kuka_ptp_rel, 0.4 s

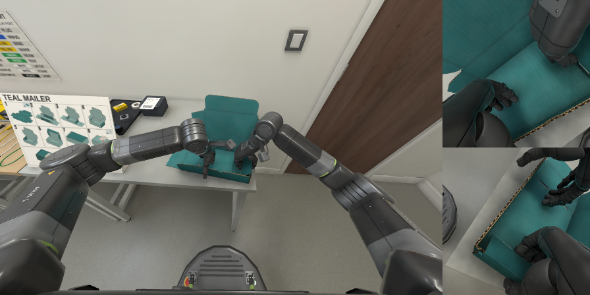R joints 55 29 -53 99 65 -92 -25, 443 -108 871, -3 -33 -94, 18 93 -33, 20, tips 15 29 123, 21 64 124, 5 63 124, -12 68 121, -28 71 109. L joints 72 29 -78 110 55 -89 66, 424 55 889, -29 5 -96, -94 17 30, 78, tips 15 0 125, 21 -93 125, 4 -94 125, -13 -94 122, -28 -95 107. Torso joints 295. Base. Camera 91 0 1384, 67 1 -75, 1 -100 0

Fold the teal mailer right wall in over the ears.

R: GRIP(5.1)
L: PTP_REL {A1 0.04, A2 -0.51, A3 -0.01, A4 -1.75, A5 0.07, A6 0.81, A7 -1.52}
L: GRIP(77.7)
